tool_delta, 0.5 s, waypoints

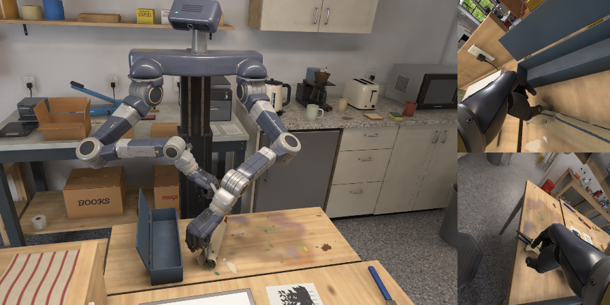R -51 689 1008, 0 100 0, 99 0 -11, 12, tips 15 28 124, 15 66 126, 6 44 74, -10 40 66, -21 39 59. L -61 716 786, -1 100 0, 84 0 55, 14, tips 15 -26 125, 15 -67 126, 6 -44 74, -10 -40 66, -21 -39 59. Base. Camera 777, 2 44 90, 100 -5 0

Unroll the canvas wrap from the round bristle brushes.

R500500500500500500500t500500500i499500500m500500500r500500500l499500500 L496494530499499476501t500500500i500500500m500500500r500500500l500500499 B500500500
